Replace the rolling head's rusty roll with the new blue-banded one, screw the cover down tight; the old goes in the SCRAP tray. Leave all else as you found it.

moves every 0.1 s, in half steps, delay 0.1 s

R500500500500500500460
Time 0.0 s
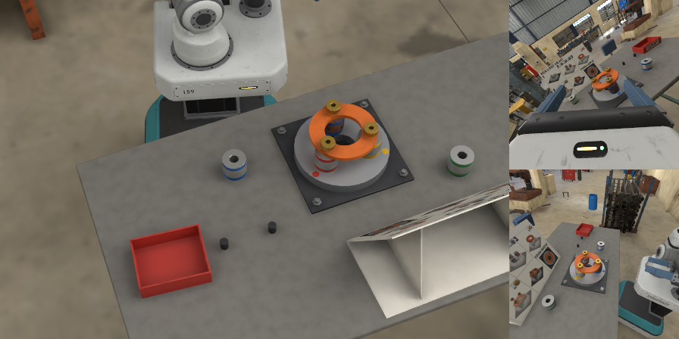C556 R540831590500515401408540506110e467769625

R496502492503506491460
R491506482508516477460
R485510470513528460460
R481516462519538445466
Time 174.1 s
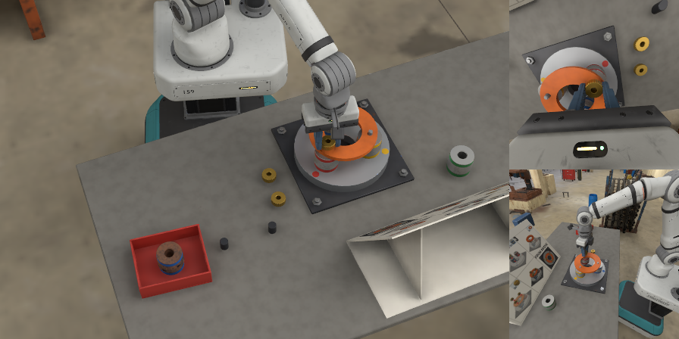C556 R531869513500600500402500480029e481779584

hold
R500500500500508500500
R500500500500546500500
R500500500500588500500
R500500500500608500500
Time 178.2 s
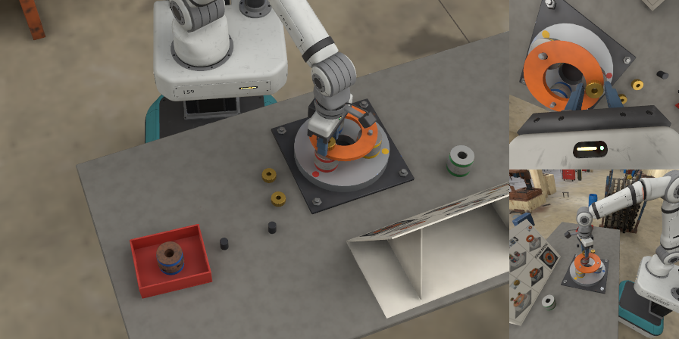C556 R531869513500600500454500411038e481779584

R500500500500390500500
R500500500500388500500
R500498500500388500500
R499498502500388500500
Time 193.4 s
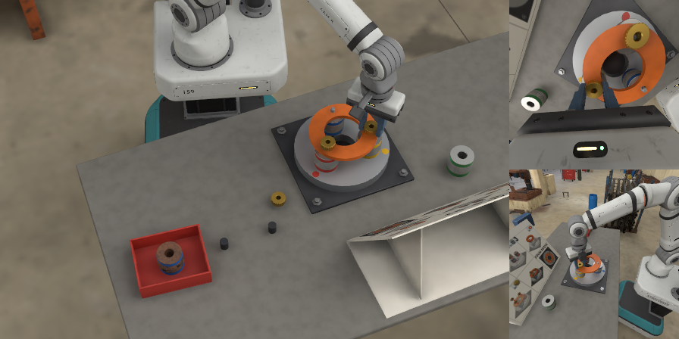C556 R555868522500600500423500564029e492783584

R499502502501612498500
R499502502501612498500
R499502502500614500500
R499502502500614500500
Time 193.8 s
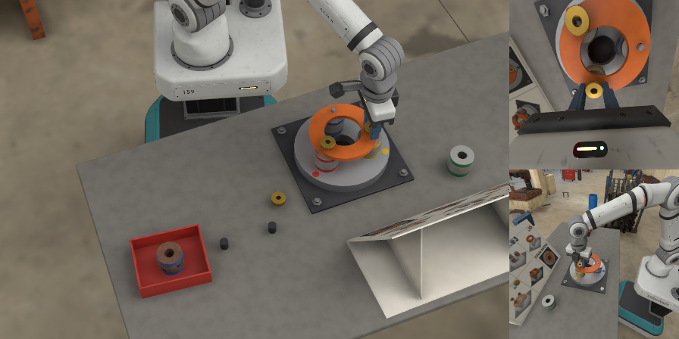C556 R555868522500600500507500600029e492783584

R499502502501612498500
R499502502500612500500
R499502502500612500500
R499502504501612498500
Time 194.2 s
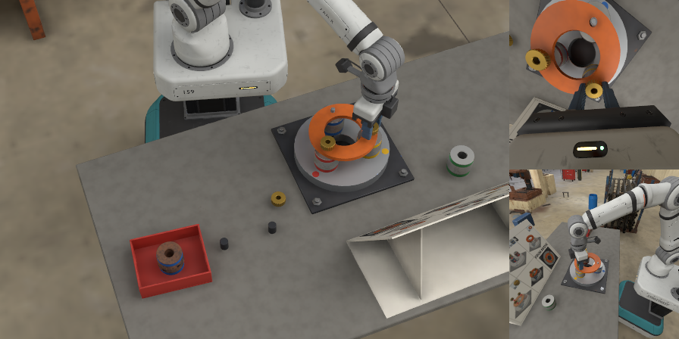C556 R555868522500600500578500562029e492783584

R499502504501612498500
R499502504500612500500
R501502504501614498500
R501502503501614498500
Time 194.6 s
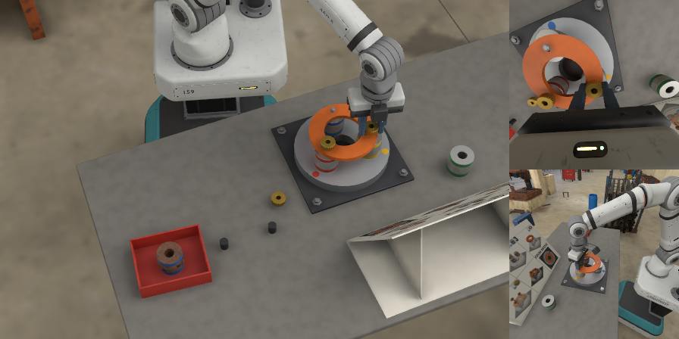C556 R555868522500600500600500494029e492783584

R501502503501612498500
R501502503501612498500
R501502503501612498500
R501502503501612498500
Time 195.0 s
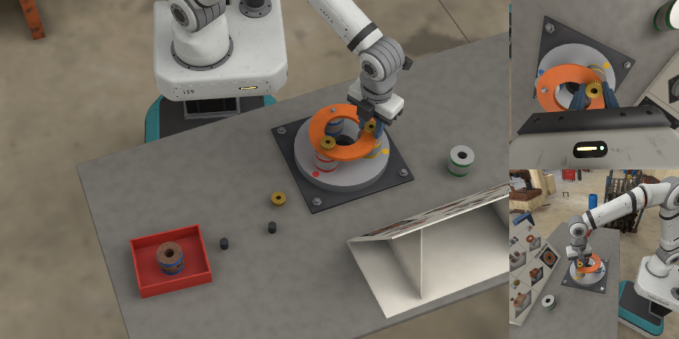C556 R555868522499600500562501422029e492783584

R501502503499612497500
R501502503499614497500
R501500503499606497500
R501496503500566500500
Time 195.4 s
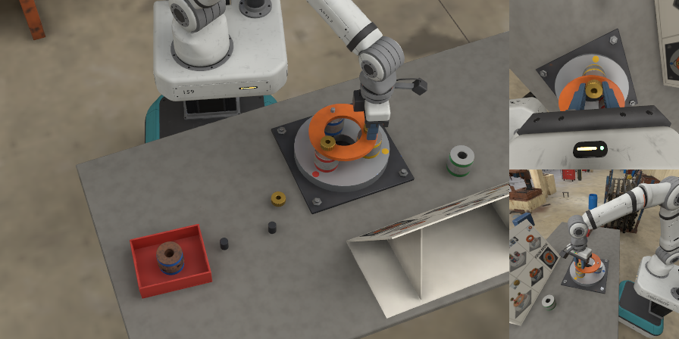C556 R555868522500600500484500401029e492783584

R502492501500524500500
hold
hold
R502492501498500499515
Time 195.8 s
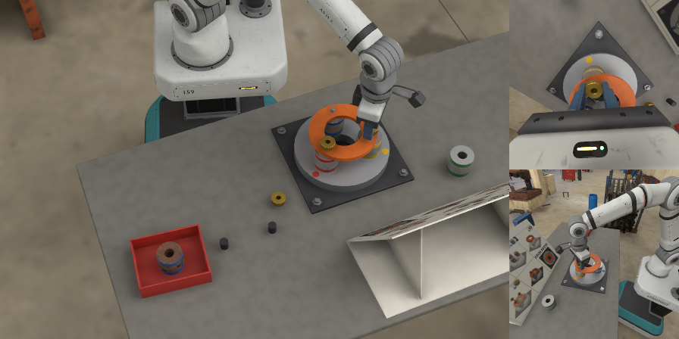C556 R555868522500600500465500406029e492783584

R502492501498500499510
hold
R499494502500498500500
R500500500500492500500
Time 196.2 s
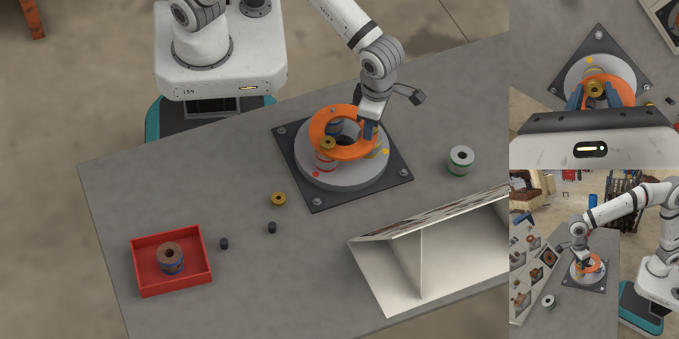C556 R555867522500600500465500406039e492783584

R500502500500454500500
R500502500500412500500
R498500499500390500500
R498500499500388500500
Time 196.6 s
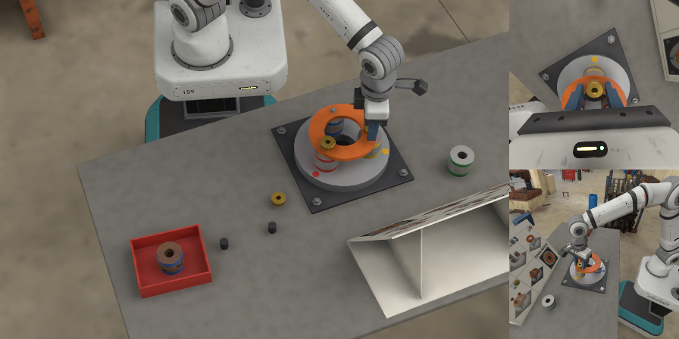C556 R555868522500600500518500402039e492783584

R500500500499388502500
R500500500499388502500
R500500500500388500500
R499500502500388500500
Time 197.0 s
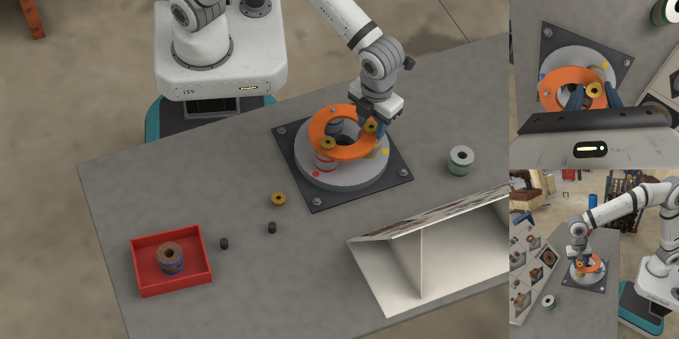C556 R555868522500600500585500448039e492783584

R500500500500386500500
R502500501499386502500
R500500500499388502500
R500500500500388500500
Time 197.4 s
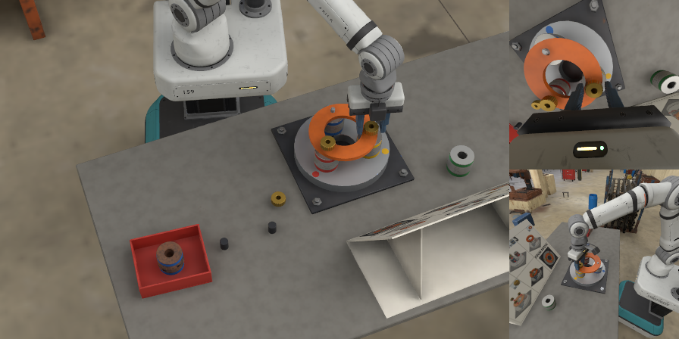C556 R555868522500600500596500529039e492783584

R500500500500388500500
R500500500499388502500
R499500502499388502500
R500500500500388500500
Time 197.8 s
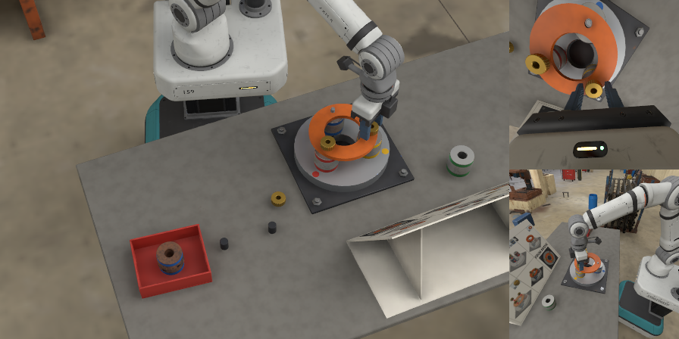C556 R555868522500600500543500590039e492783584

R500500500500388500500
R500502500499388502500
R500502500499388502500
R500500500500388500500
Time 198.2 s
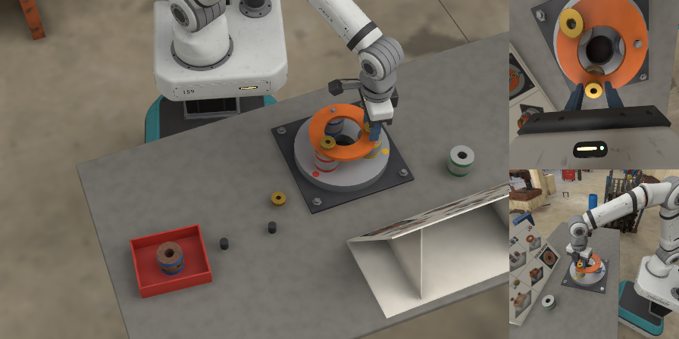C556 R555868522500600500462500593039e492783584

R500500500500388500500
R499500502500386500500
R500500500500386500500
R500500500500396500500
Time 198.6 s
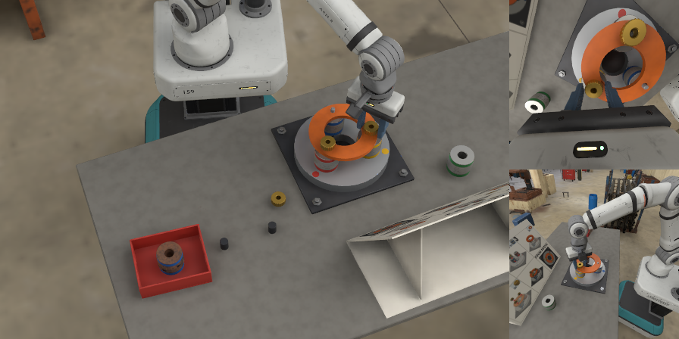C556 R555868522500600500403500524039e492783584

R500500500500434500500
hold
hold
hold
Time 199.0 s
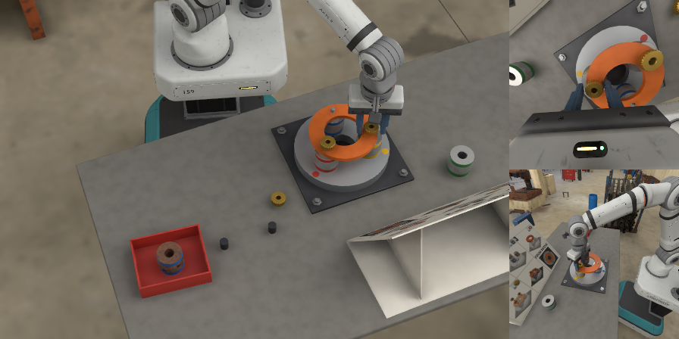C556 R555868522500600501400500505039e492783584

R500500500500500500460
hold
hold
hold
hold
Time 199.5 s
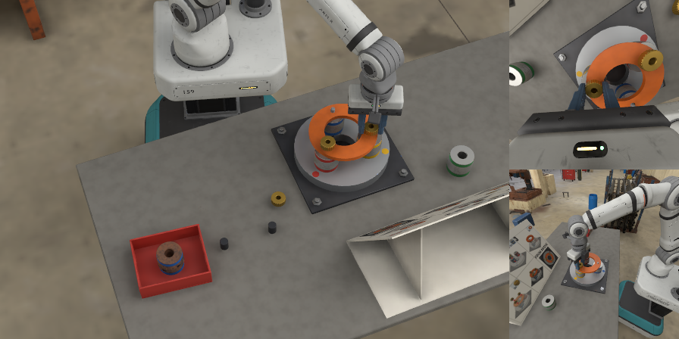C556 R555868522500600501400500504030e492783584

hold
R500500500498526499500
R500500500500570500500
R500500500500600500500
R500500500500610500500
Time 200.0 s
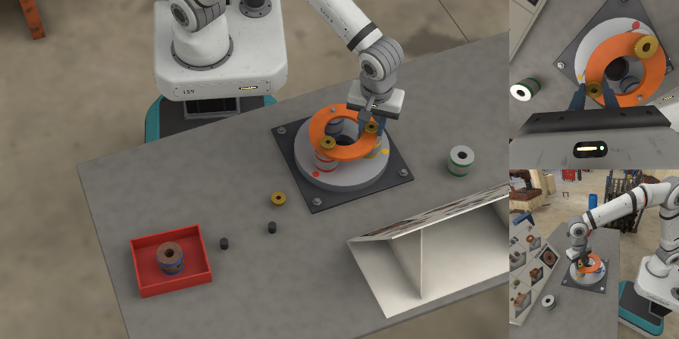C556 R555868522500600500417500555030e492783584

R500500500500612500500
R498500499500614500500
R497500501500614500500
R497500501500612500500
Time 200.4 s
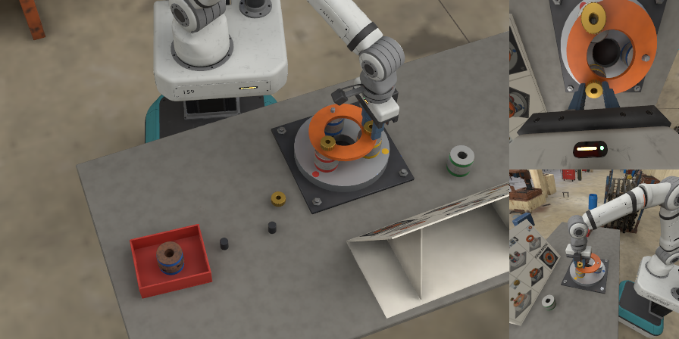C556 R555868522500600500476500597030e492783584

R497500501500612500500
R497500501500612500500
R497500501501612498500
R499500502501612498500
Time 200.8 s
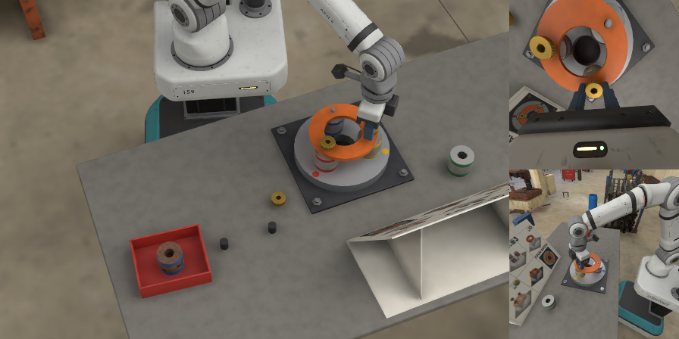C556 R555868522500600500564500577030e492783584

R499500504500614500500
R499500504500614500500
R499500504500612500500
R499500504501612498500
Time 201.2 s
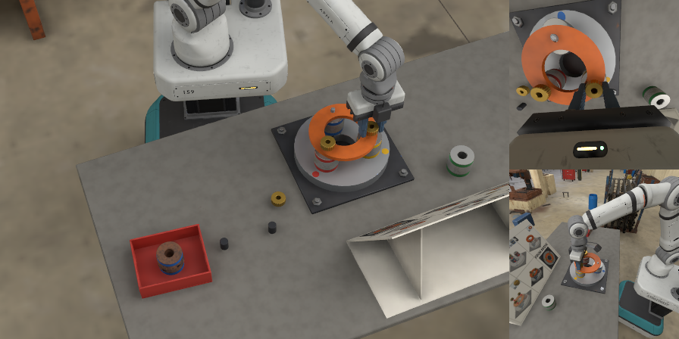C556 R555868522500600500599500514030e492783584

R499500504501612498500
R501500504501612498500
R501500504501612498500
R501500504501612498500
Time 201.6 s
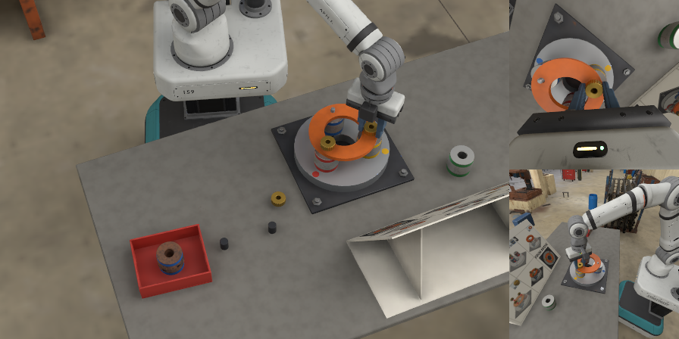C556 R555869522499600500570500429030e492783584

R501500503501612498500
R501500503501614498500
R501500503499614497500
R501500503499612497500
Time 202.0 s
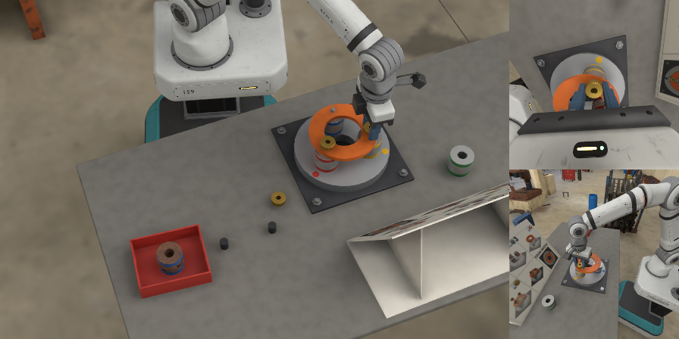C556 R555869522500600500504500400030e492783584

R501500503500586500500
R501500503500542500500
R502500501500512500500
hold
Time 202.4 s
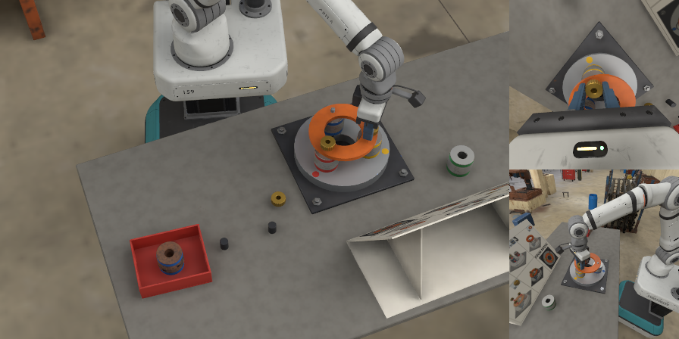C556 R555869522500600500465500406030e492783584

hold
R502500501500498500514
R502500501500498500509
hold
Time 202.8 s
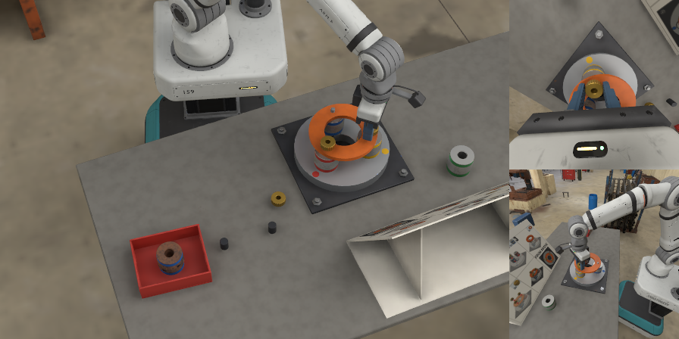C556 R555869522500600500465500406041e492783584

hold
R500498500500476500500
R500498500500432500500
R499500502500398500500
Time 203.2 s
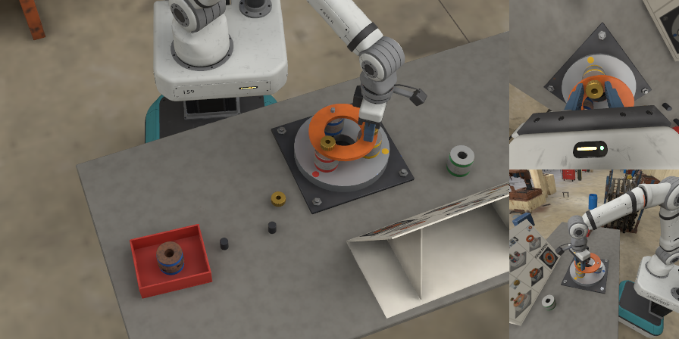C556 R555868522500600500487500401039e492783584

R499500502500388500500
R500500500500388500500
R500500500500388500500
R500500500500388500500
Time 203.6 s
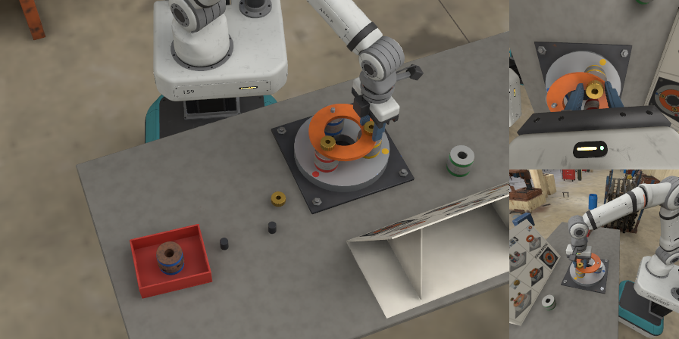C556 R555869522500600500565500424039e492783584

R500498500500388500500
R500498500500388500500
R500500500499388502500
R500500500499386502500
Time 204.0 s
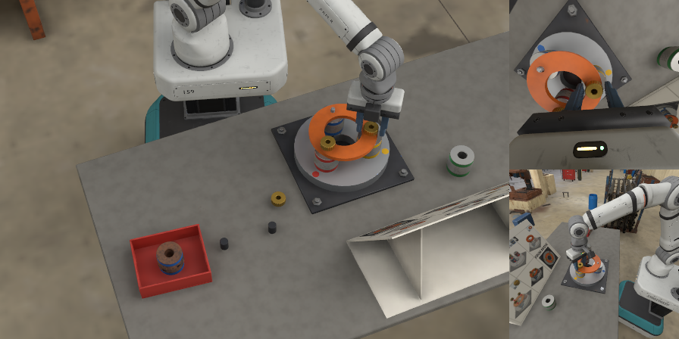C556 R555869522500600500600500497039e492783584

R500500500500386500500
R498500499500388500500
R498500499500388500500
R500498500499388502500
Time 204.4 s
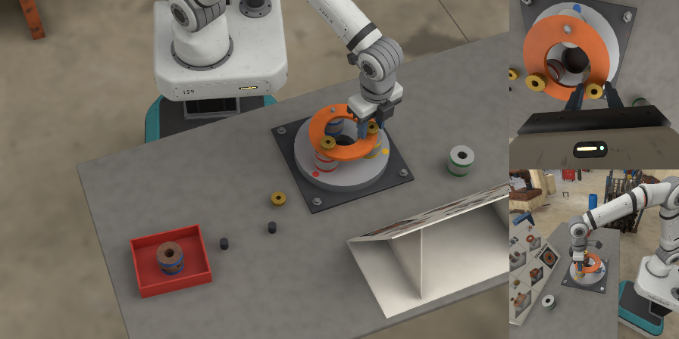C556 R555869522500600500569500573039e492783584

R500498500499388502500
R501500503500388500500
R500500500500388500500
R500500500500388500500
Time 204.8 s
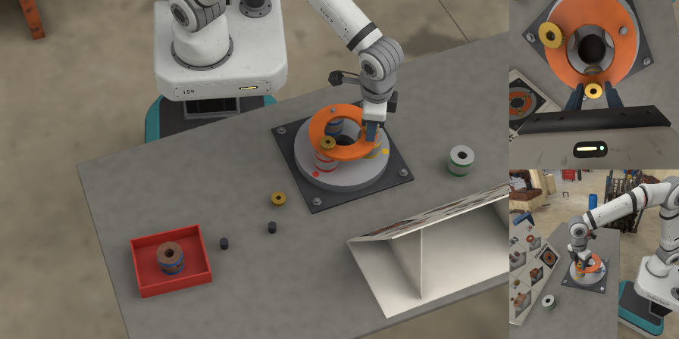C556 R555868522500600500482500598039e492783584

R500500500500388500500
R500500500499388502500
R500500500499388502500
R500500500500386500500
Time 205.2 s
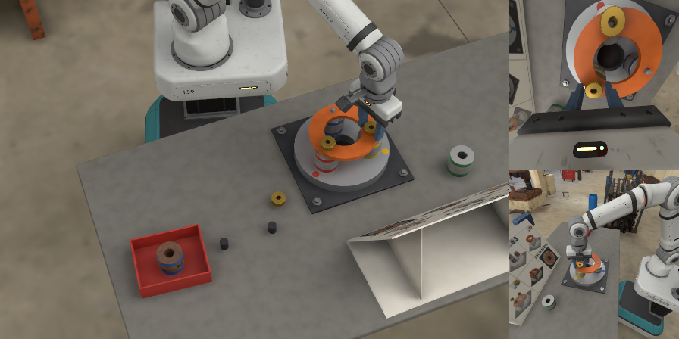C556 R555869522500600500421500561039e492783584

R500500500500386500500
R500498500500412500500
R499500502500458500500
hold
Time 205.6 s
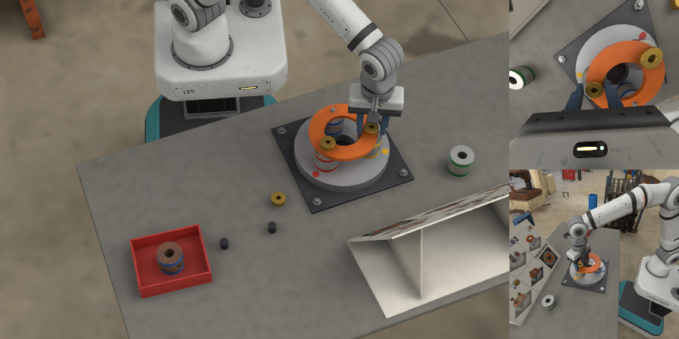C556 R555869522500600500400500505039e492783584

R500500500
hold
R500498500500500500461
hold
hold
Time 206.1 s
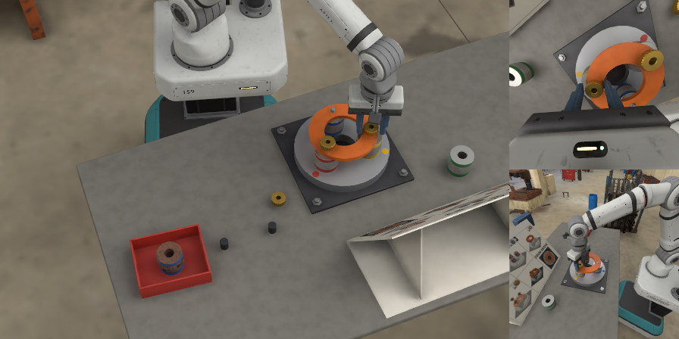C556 R555868522500600500400500505031e492783584

hold
hold
hold
R500500500500526500500
R500500500500570500500
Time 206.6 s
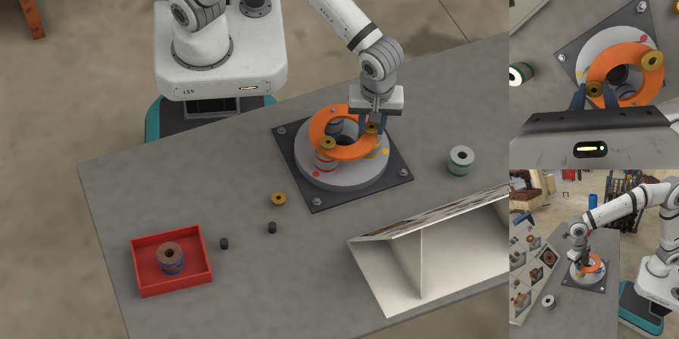C556 R555868522500600500400500507030e492783584

R500500500500600500500
R500500500500610500500
R498500499500612500500
R498500499500612500500
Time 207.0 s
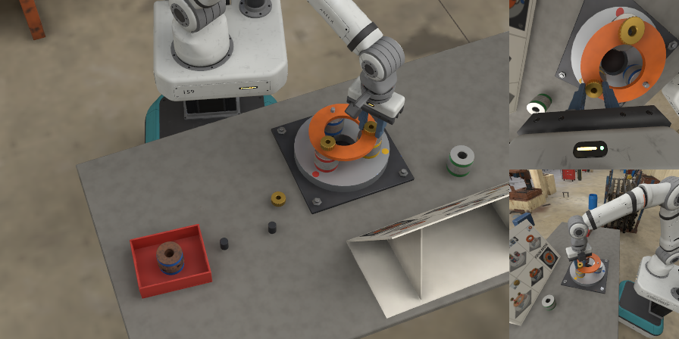C556 R555869522500600500430500571030e492783584

R497500501500614500500
R497500501498614499500
R497500501498612499500
R497500501501612498500
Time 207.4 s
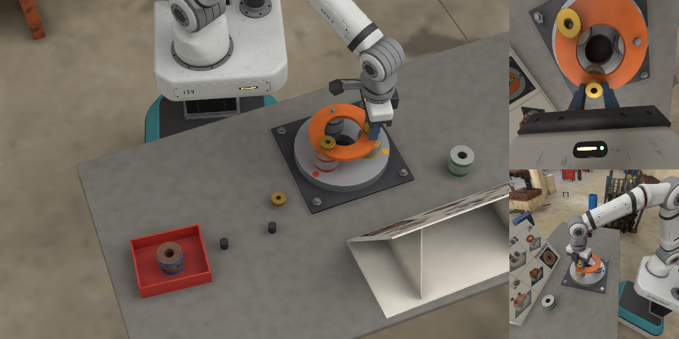C556 R555869522500600500517500599030e492783584

R497500501501612498500
R499500504500612500500
R499500502500612500500
R499500502500612500500
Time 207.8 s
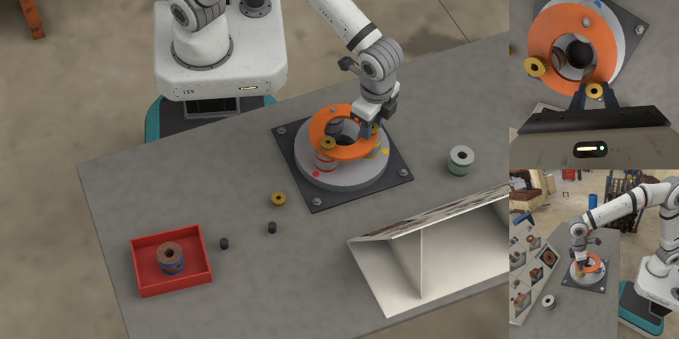C556 R555869522500600500578500562029e492783584

R499500502500614500500
R499500502501614498500
R499500502501612498500
R499500502501612498500
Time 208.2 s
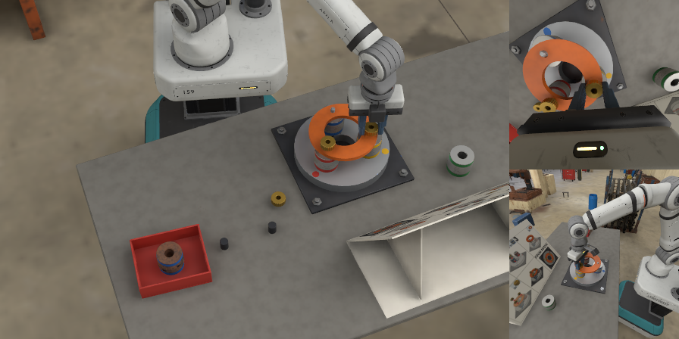C556 R555869522500600500599500483029e492783584

R499500502501612498500
R501500503501612498500
R501500503501612498500
R501500503501612498500
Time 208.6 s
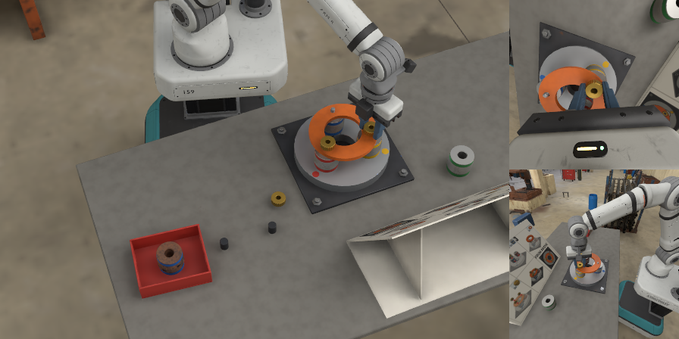C556 R555869522499600500554500416029e492783584

R501500503499614497500
R501500503499614497500
R501500503499588497500
R501500503500542500500
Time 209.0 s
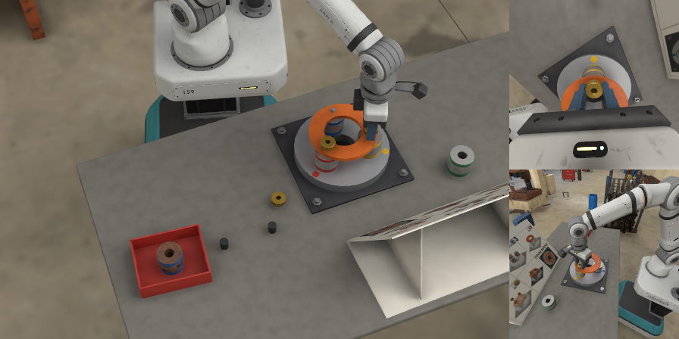C556 R555869522500600500475500403029e492783584

hold
hold
R499500502500500500515
R499500502500500500509
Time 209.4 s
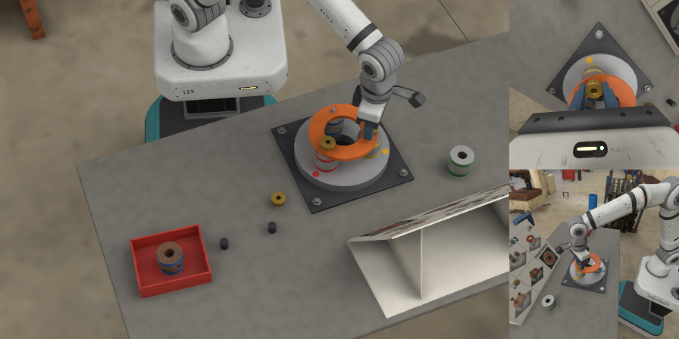C556 R555869522500600500465500406029e492783584

hold
hold
hold
hold
